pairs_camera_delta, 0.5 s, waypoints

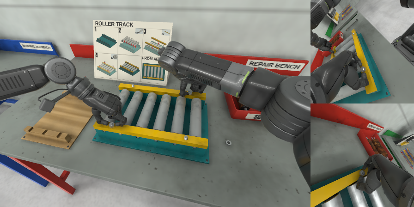R 145 -39 603, 3 71 70, 89 -33 30, 14, tips 17 27 107, 17 67 108, 6 44 64, -10 42 57, -22 41 51. L -145 74 499, 3 72 70, -99 -9 14, 14, tips 18 -26 107, 18 -66 108, 7 -45 64, -10 -42 56, -22 -41 51. Base. Camera 467, -3 -71 -70

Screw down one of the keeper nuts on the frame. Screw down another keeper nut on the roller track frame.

R: position x=+1 y=-1 z=+0 rotation rx=-0.5 ry=-9.0 rz=-8.9 grip=+4 thumb thumb_x=+0 thumb_y=-3 thumb_z=+0 index index_x=+0 index_y=+3 index_z=+0 middle middle_x=+0 middle_y=-1 middle_z=+10 ring ring_x=+0 ring_y=-1 ring_z=+6 little little_x=+1 little_y=-2 little_z=+7 | L: position x=-1 y=+0 z=+0 rotation rx=-0.2 ry=-9.0 rz=-8.2 grip=+3 thumb thumb_x=+0 thumb_y=+2 thumb_z=+0 index index_x=+0 index_y=-4 index_z=+0 middle middle_x=+0 middle_y=+1 middle_z=+10 ring ring_x=+0 ring_y=+1 ring_z=+6 little little_x=+1 little_y=+1 little_z=+7 | base forward=+0 left=+0 turn_left=+0.0
